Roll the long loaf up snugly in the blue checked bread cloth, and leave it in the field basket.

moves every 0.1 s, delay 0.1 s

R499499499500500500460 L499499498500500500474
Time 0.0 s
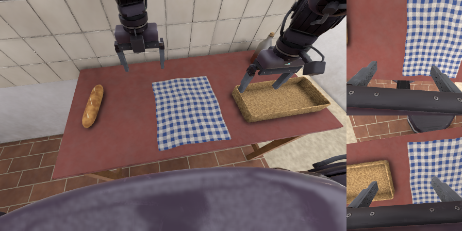C559 R567584329500600500401500487110e604497264 L472578347500600500599500513110e425499287

R498500498501499502460 L497501499
R496502497502497504460 L493503499
R492505495504495509500 L486507500
R487508493506492515500 L479512501500501500500
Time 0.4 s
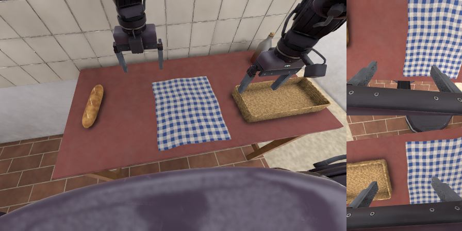C559 R566585328495600502401495484108e606499263 L470579347500600500599500512106e424499287

R483510494508488518460 L474515501
R479511496510486518460 L472516501500501500500
R475512498512485518464e524550486 L470516502
R469513502515482518500e516542488 L466518502501501500500
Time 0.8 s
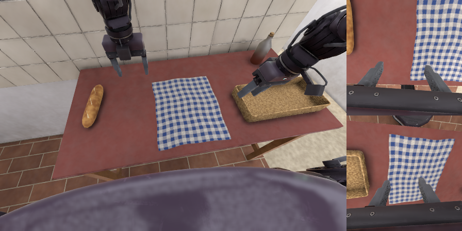C559 R558590327467594511411473464050e619518256 L459586348500600500599500511084e417502287

R463514506517480517500e510529493 L462520502501502500500
R462514509517479512500e506526508 L461520503
R464514512517480507500e504540522 L462519503500501500500
R472512512513484502500e502565530 L469516503
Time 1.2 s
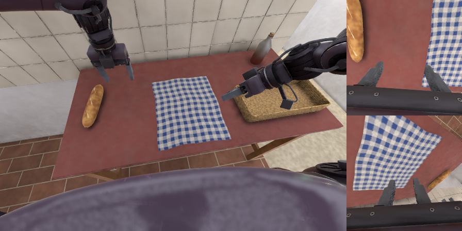C559 R542596331443580518434469431036e625533254 L443594350500600500600500509084e408506286

R480510508510487498500 L476513502500501500500
R482509506509488496500 L479512500e489513501
R480513504508485493500e480549539 L475513500
R477518503508479486500e471535552 L467517502500501500500
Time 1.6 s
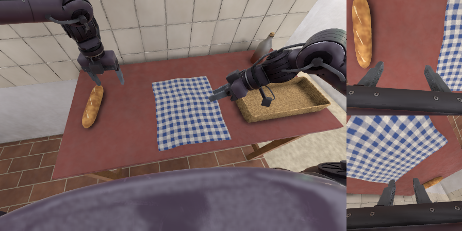C559 R532601335440578518451482415036e623559266 L431601351500600500600500508084e401510284

R480519499506477482500e471513552 L465519503e487517502
R489518492502480482500e481488540 L471518502500501500500e488518502
R497516486500484484500e489473528 L476515501
R503516481498485484500e489465526 L477514500501501500500
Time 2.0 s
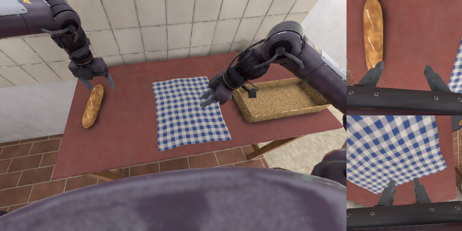C559 R526610334458590506478497402036e614565285 L419609352500600500600500506084e397516283

R509517475495485483500e488463524 L474516500e491518502
R513518470494485483500e486464521 L470520502500501500500e492522504
R515518467493486484500e486468518 L468524503e494521504
R517517466492488485500e485474516 L468525502500501501500e495522504
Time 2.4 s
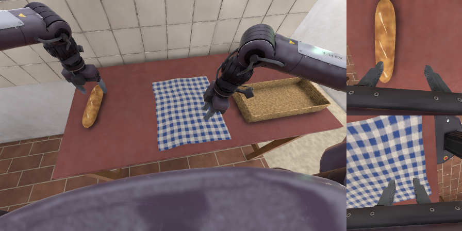C559 R530618323482598493500493400036e609549295 L406618354501600500600499505084e392523284

R516514469492491488500e486481513 L471523501e496521504
R514511474494493491500e489487510 L477519501501501500500e498519504
R510507482496495494500e492492507 L485512501e499514503
R506503489497498496500e493495506 L491507500
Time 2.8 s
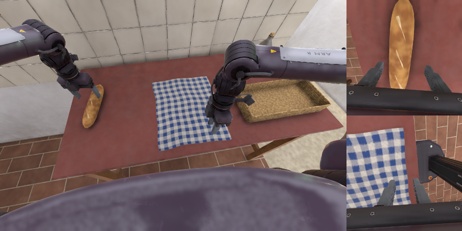C559 R537624310500598481512481402036e604540299 L394628355501600500600500503084e389532284

R503501494e495498504
Re497499502 L500500499
hold
hold
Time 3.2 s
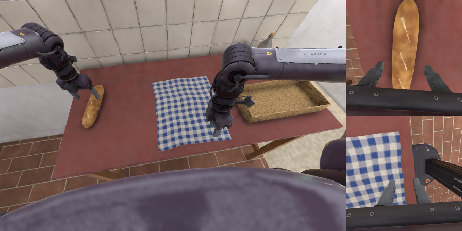C559 R538625309503598479512479403036e603539300 L393629355500600500600500503084e389533284

hold
hold
L501499498
R501499498
L501498498
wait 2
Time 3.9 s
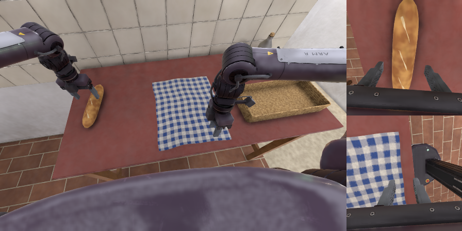C559 R538625309503598479512479403036e603539300 L393629355500600500600500503084e388533284

hold
L500505499
L500511498
R500500499 L500518498
L500524499e503521507
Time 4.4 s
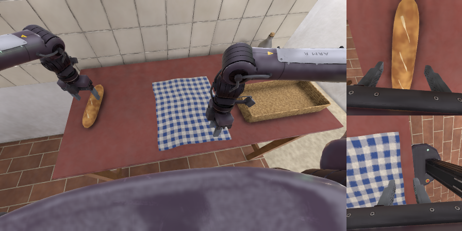C559 R538625309503598479512479403036e603539300 L393631355500600500600500503084e388535284

L500527499
L500525498
L501519499
L501512499
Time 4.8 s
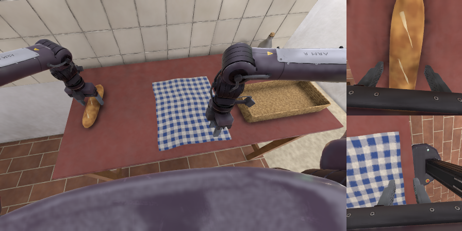C559 R538625309503598479512479403036e603539300 L393643355500600500600500503084e389542286

L500505499
L500501498
hold
hold
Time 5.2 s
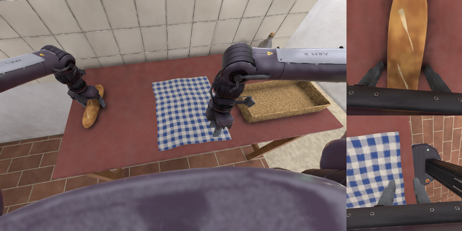C559 R538625309503598479512479403036e603539300 L393646355500600500600500503084e389544287

L500499499500500500497
L500499499500500500496
hold
hold
hold
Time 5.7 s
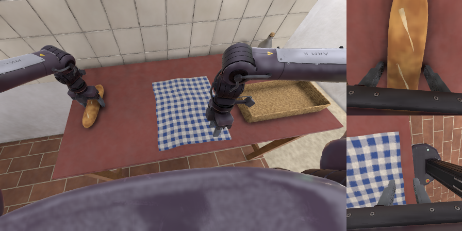C559 R538625309503598479512479403036e603539300 L392646355500600500600500503080e389544287

L501499499500500500497
hold
L501499498500500500497
L500499498
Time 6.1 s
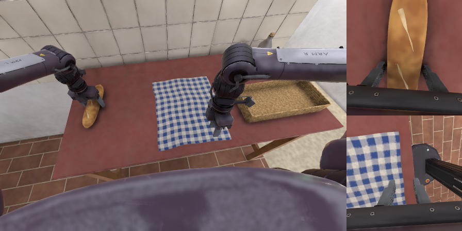C559 R538625309503598479512479403036e603539300 L393646355500600500600500503074e389544287

L500499499500500500497
hold
L501499499500500500497
hold
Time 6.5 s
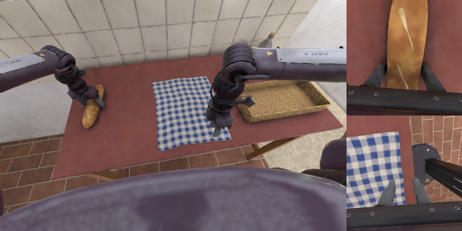C559 R538625309503598479512479403036e603539300 L393646355500600500600500503068e389544287

L500499498500500500497
L500499498
L500499499500500500497
hold
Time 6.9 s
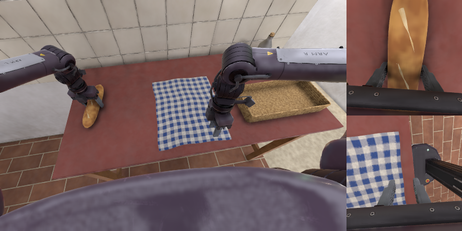C559 R538625309503598479512479403036e603539300 L392646355501600500600499503064e389544287

hold
L501499499500500501497
hold
hold
hold
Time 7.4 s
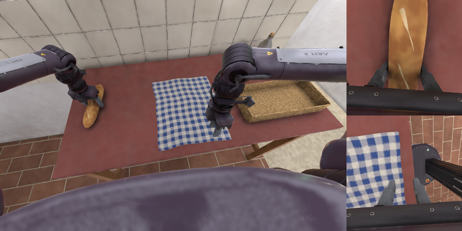C559 R538625309503598479512479403036e603539300 L393646355500600500600500503061e390544287

L500499498501500500497
L501498498501500500496
L503493498500500500509
L506486497500500500497
